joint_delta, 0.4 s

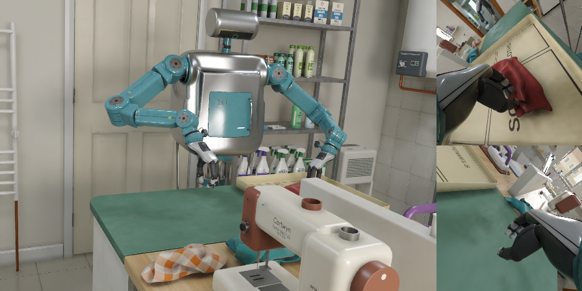R joints 35 55 -47 115 40 -61 34, 463 -249 958, 0 0 -100, 96 29 0, 36, tips 15 22 124, 21 72 126, 4 72 126. L joints 13 56 -28 103 -98 57 129, 379 278 886, 0 0 -100, -38 93 0, 17, tips 15 -31 124, 21 -63 125, 4 -63 125. Torso joints 404. Base. Camera 1827 -894 1417, -87 44 -21, 43 90 7

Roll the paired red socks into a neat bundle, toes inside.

R500500500500500500500499t500500500i500501500m500500500 L500499499499499500500485t500492500i500509500m500508500 B500500500
